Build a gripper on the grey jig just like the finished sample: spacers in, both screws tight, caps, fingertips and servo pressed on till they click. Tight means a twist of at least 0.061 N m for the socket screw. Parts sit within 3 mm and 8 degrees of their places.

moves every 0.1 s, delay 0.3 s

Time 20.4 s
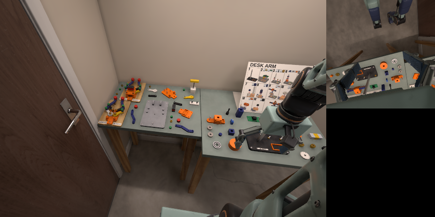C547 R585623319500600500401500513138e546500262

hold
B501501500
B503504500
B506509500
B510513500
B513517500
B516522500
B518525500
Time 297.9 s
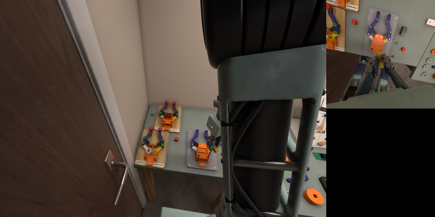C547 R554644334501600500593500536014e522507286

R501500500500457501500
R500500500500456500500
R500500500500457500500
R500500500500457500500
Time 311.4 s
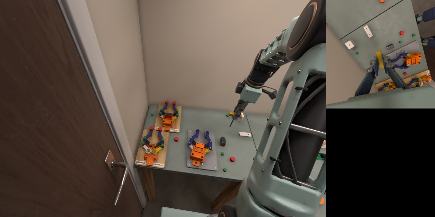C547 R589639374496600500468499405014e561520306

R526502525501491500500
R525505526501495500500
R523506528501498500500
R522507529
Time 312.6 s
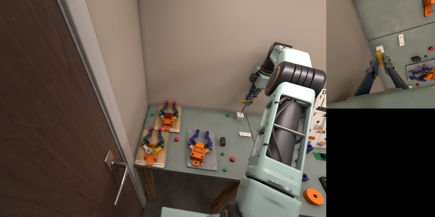C547 R615647404494600500488499401014e580558327

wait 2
R500501499
hold
R500501500
R500502500
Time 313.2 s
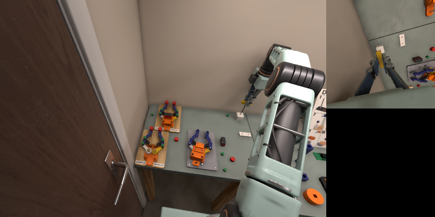C547 R615647404494600500488500401014e580558327

R500504500
R500505500
R500505500
R500505500
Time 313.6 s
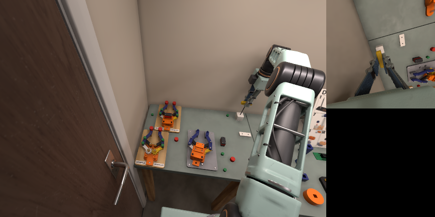C547 R615648404494600500488500401014e580558327

R500505500
R500506500
R500506500
R500506500
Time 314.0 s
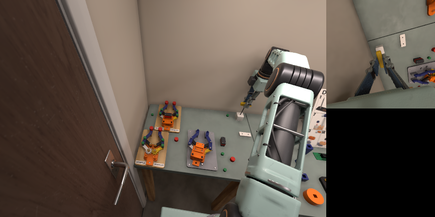C547 R615651404494600500488500401014e580559327

R500506500
R500506500
R500505500
R500504500
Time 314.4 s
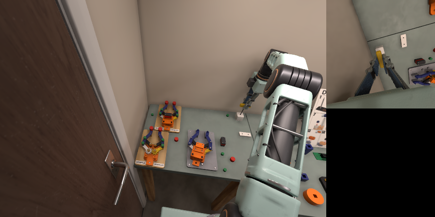C547 R615653404494600500488500401014e580560328

R500504500
R500503500
R500502500
R500502500
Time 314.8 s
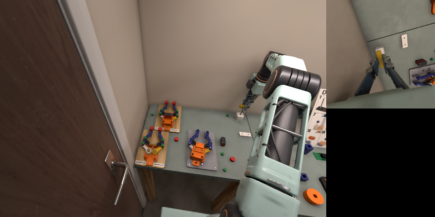C547 R615655404494600500488500401014e580561328

hold
hold
hold
R500500500500500500515
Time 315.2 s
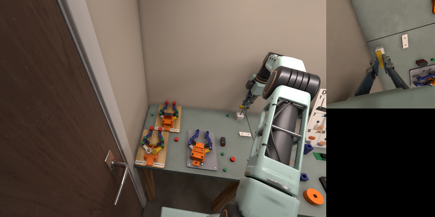C547 R615656404494600500488500401014e581562328

R500500500500500500513
hold
hold
hold
hold
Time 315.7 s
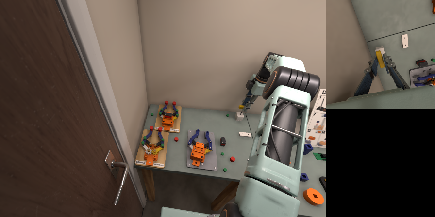C547 R615657404494600500488500401027e580562328

hold
hold
hold
hold
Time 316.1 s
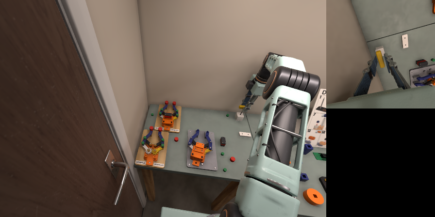C547 R615657404494600500488500401028e580562328

R500493500
R499486500
R496479497
R493477493500500500504
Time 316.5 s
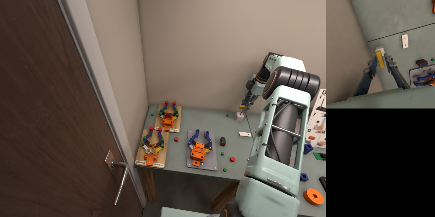C547 R615657404494600500488500401028e580562328

R486483484500501499500e486465490
R479492475499503499500
R475498470499505499500
R475500471500506499500
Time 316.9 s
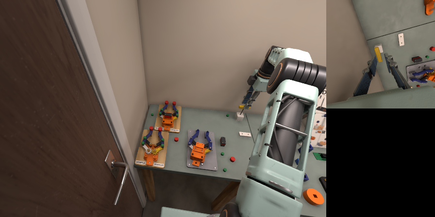C547 R613648401495600501488500401032e579555326

R475502475500511499500
R475504479500515499505
R477504483500517500500
R478504484501518500507
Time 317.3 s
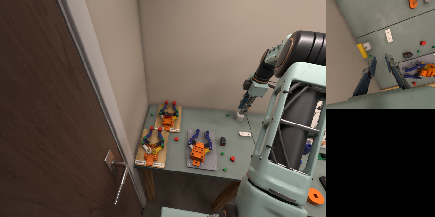C547 R602646389497600501479501402032e571537319

R479504484501518500500
R479503484500517500504
R479503484500517500500
R478503485500517499503
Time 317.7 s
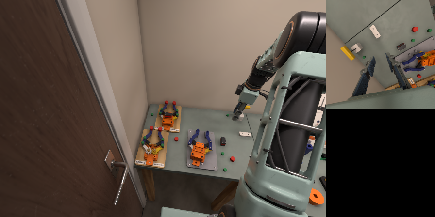C547 R593648382498600504457502410040e564528314

R479504484500518499500
R478504484501518499503
R479504484501518499500
R479503484500517499503
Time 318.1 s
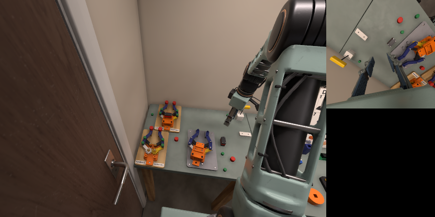C547 R583650374500600505433504426047e556522311

R479503484500517500500
R479504484500517500503
R479504484500517499500
R477504484500518499503
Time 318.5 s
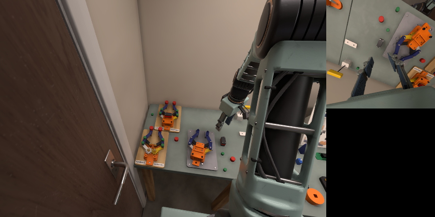C547 R575651368503600506417506444053e548518307

R478504485500518499500
R480504484499517499503
R480504484499517499500
R479503484500518499503e475498496
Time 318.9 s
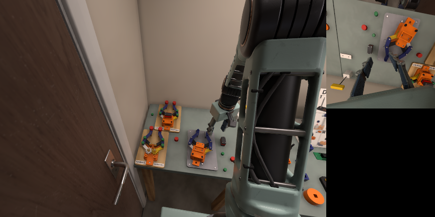C547 R565653361506600506405507469059e540516305

R478503484500518499500
R479504485499517499503
R479504484499517499500
R479504484499517498503
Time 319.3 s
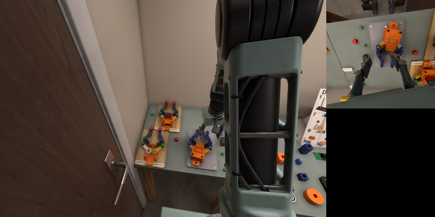C547 R556655353509600504400509495066e530515302

R480509485500516498500
R483516487500515499500
R491521491499509500500
R498523497
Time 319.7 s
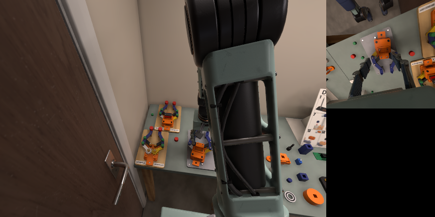C547 R547656347511599501403511521072e520515300

R502519500500501501500
R502513500
R501506500
hold
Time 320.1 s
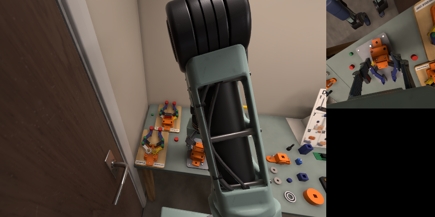C547 R543665343513599498407512535072e515519304

hold
hold
hold
R500500500500500500478
hold
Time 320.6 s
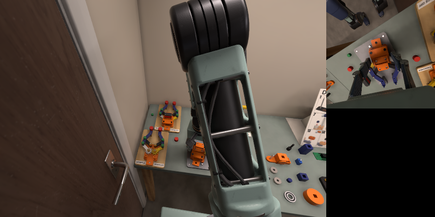C547 R543669343512599498407511536072e517521307

hold
hold
hold
hold
hold
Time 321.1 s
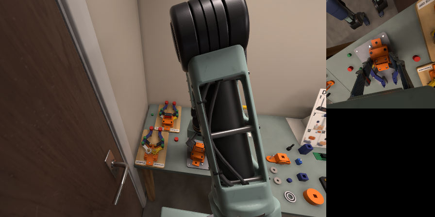C547 R543669343512599498407512536058e517521307

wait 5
R500499500500499502500
R501498500499499503500
R502498500499499503500
R502498500500498502500
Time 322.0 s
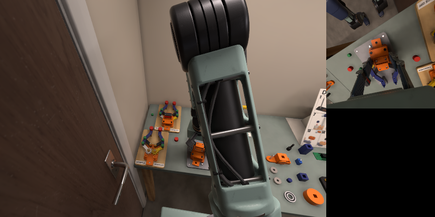C547 R543668343512599498407512536057e517521307

R503498500500497502500
R503499500500497502500
R503499500500497501500
R503500499500497501500
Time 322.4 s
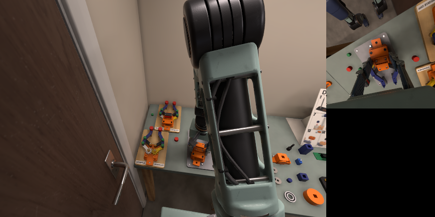C547 R544668342508600498406508533057e521520307

R503499500501496501500
R503499500501497501500
R502499500500497501500
R502499500500497501500
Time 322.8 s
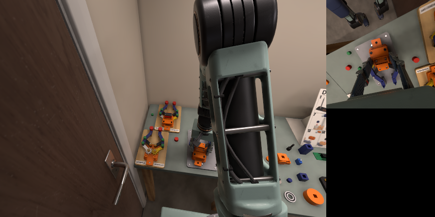C547 R545668342506600498404506529057e524520308

R503499500500496501500
R503499500501496501500
R503500500501497502500
R503500500500497502500
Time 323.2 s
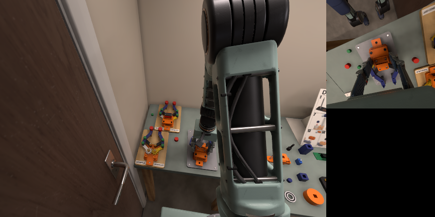C547 R547668342504600499403504523057e527519308

R504500499500497501500
R503499500500497501500
R502499500501497501500
R502499500501497501500
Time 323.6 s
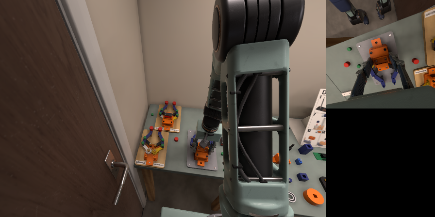C547 R548668342502600499402502518057e531519308

R501500500500498501500
R501500500
R501499500500499500500
hold
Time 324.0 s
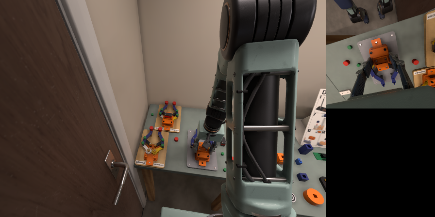C547 R549668342500600500401500514057e534518308

hold
R500500500
hold
hold
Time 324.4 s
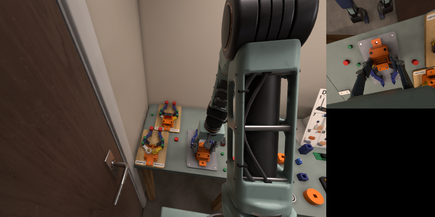C547 R549668343500600500401500513057e535518308

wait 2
R500500500500500501500
hold
R500501500
R499502500
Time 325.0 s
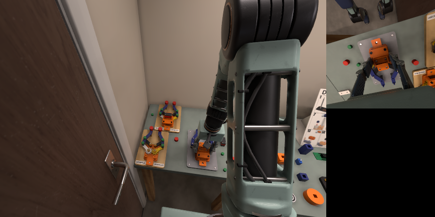C547 R549668342500600500401500513057e535518308

R499502500
R500502499
R500502500
R500501500
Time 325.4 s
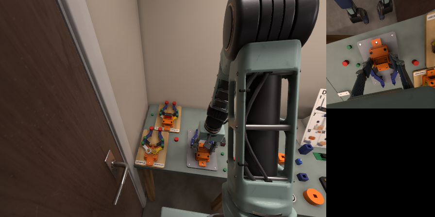C547 R549669343499600500401499513057e536519309

R500501500
hold
hold
R500501500500500500514
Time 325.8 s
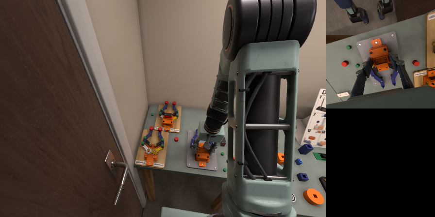C547 R549670342499600500401499513057e536519309

R500501500500500500508
hold
hold
hold
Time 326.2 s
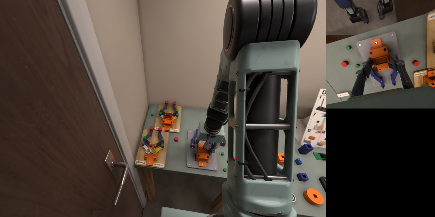C547 R549670342499600500401499513062e536519309

hold
R500493500
R500485500
R500478499
R501474501500499500497
R508476507500493500500
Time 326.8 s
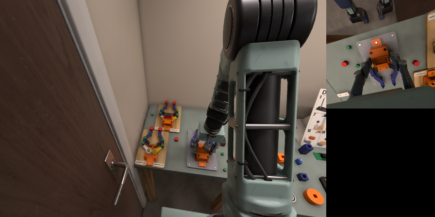C547 R549669342499600500401499513066e536519308

R516481513500487500494
R521488516499484500500
R522493517499483500497
R522496518500482500500
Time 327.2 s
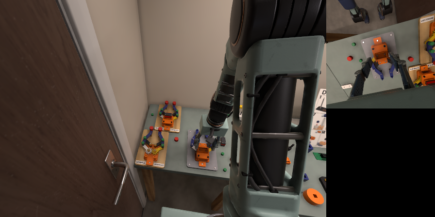C546 R551658344499600501400499508063e535513301

R522496518500482500497
R521496517500483499500
R521496518501483499497
R521496517501482500500
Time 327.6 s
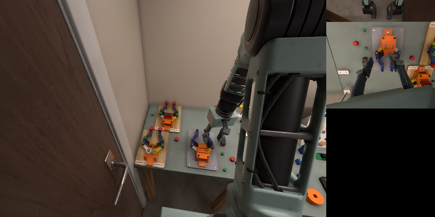C547 R559655350499600499401499486056e541514302

R522495517500483500496
R522495517500483500500
R521496518500483500497
R521496517501483500500
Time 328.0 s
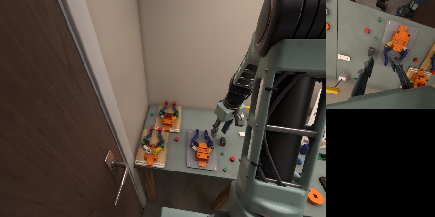C547 R569653359499600500410499457050e547517305

R522496518501482500497
R522496517501482500500e511509507
R521496517500483499497
R521495517500483499500
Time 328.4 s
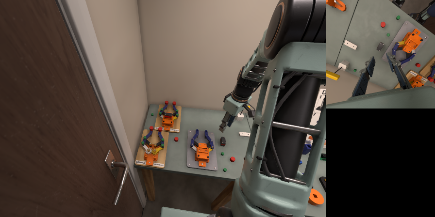C547 R578651366499600499424499435043e553520308

R521495517500483500497
R523496517501482500500
R522497517501483500496
R521496517501483500500
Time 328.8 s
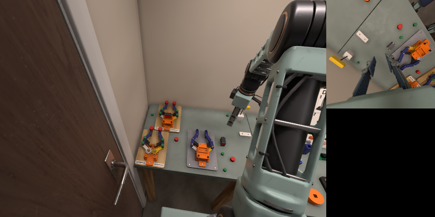C547 R586649373500600499441499419037e559524312

R522496518500483500500
R522498521500486500500
R524499526501488500500
R523501529501493500500
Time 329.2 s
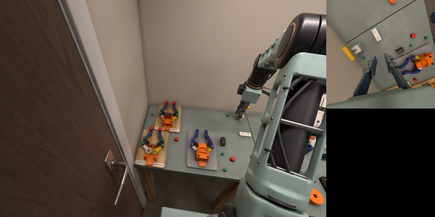C547 R597647382500600500468499405029e566529315

R522503530501497499503
R521507530500498499503
R520510526500498500496
R513517517
